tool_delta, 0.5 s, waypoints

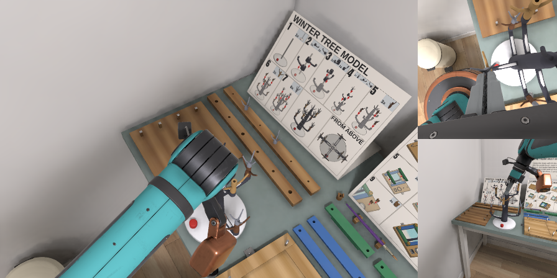R -47 674 360, -18 93 33, 88 0 47, 3. Base. Camera 925, 0 81 58, 100 0 0

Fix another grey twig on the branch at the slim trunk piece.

R500500500500500500515
